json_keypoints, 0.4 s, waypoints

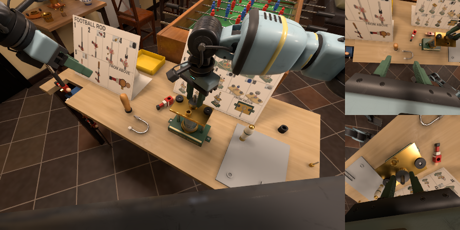R 509 -116 195, 0 0 -100, 83 56 0, 36. L 543 207 324, 35 -36 -87, -71 -71 0, 60. Base. Camera 175 -7 581, 58 -6 -81, -10 -100 0
{"right": {"points": [509.4, -115.9, 314.8, 485.8, -131.8, 194.9, 532.3, -100.2, 194.7]}, "left": {"points": [501.2, 249.9, 428.1, 515.2, 179.2, 324.3, 571.5, 235.3, 324.1]}, "base": [0.0, 0.0, 0.000]}

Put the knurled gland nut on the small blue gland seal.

{"right": {"points": [508.9, -114.7, 313.2, 488.9, -128.1, 193.2, 528.2, -101.5, 193.1]}, "left": {"points": [501.0, 250.0, 428.3, 515.0, 179.3, 324.4, 571.4, 235.4, 324.3]}, "base": [0.1, 0.2, 0.000]}
